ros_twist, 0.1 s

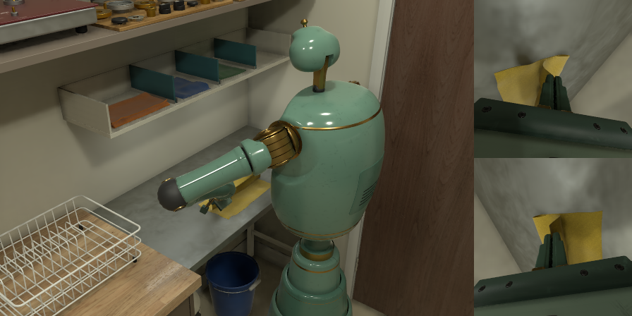R 372 -162 928, 57 2 -82, -82 -1 -57, 2. L 383 131 921, 58 -39 -72, 78 0 62, 2. Base. Camera -619 1250 1919, 54 -69 -48, -79 -62 -1

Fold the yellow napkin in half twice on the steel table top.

right_twist: {linear: {x: 0.000, y: 0.000, z: 0.000}, angular: {x: 0.00, y: 0.00, z: 0.00}}
right_gripper: {position: 0.004}
left_twist: {linear: {x: 0.000, y: 0.000, z: 0.000}, angular: {x: 0.00, y: 0.00, z: 0.00}}
left_gripper: {position: 0.003}
cmd_vel: {linear: {x: 0.000, y: 0.000}, angular: {z: 0.00}}
